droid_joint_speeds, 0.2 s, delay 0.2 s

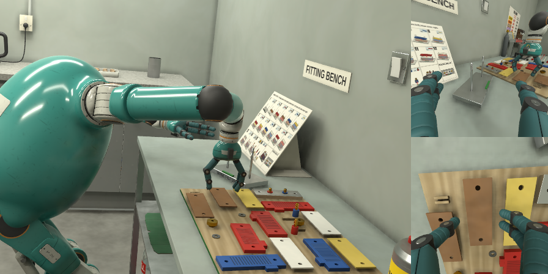R joints 106 95 -84 121 95 -75 70, 439 -317 56, 0 1 -100, 94 -35 0, 70, tips 0 -44 146, 12 43 147, -12 43 147. L joints 73 66 -59 111 14 6 145, 559 20 129, 42 -90 -8, -91 -42 0, 126, tips 0 75 145, 12 -74 147, -12 -74 147. Torso joints 365. Base. Camera -479 -1547 583, 54 80 -24, 84 -53 11

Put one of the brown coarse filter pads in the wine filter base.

[-0.05, -0.04, -0.02, -0.01, -0.06, 0.03, 0.00, 0.46, 0.000, 0.006, 0.000, 0.000, 0.000, 0.000, 0.000, 0.000, 0.000, 0.00, 0.00, 0.00, 0.00, 0.00, 0.00, 0.00, 0.00, 0.000, 0.000, 0.000, 0.000, 0.000, 0.000, 0.000, 0.000, 0.000, 0.000, 0.000, 0.000, 0.00]
